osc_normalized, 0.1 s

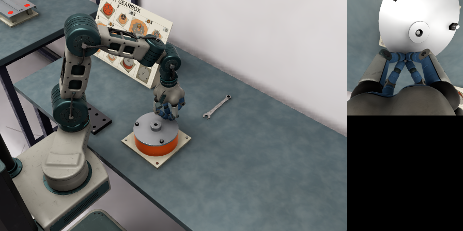R 476 -72 954, 1 0 -100, 39 92 0, 8, tips 0 -13 157, 14 0 157, 0 14 157, -14 0 156. Base. Camera -242 -740 1966, 52 46 -72, 67 -74 0

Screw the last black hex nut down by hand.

[0.000, 0.000, 0.000, -0.003, 0.002, -0.359, 1.00, 0.000, 0.000, 0.000, 0.000, 0.000, 0.000, 0.000, 0.000, 0.000, 0.000, 0.000, 0.000, 0.000, 0.000, 0.000]
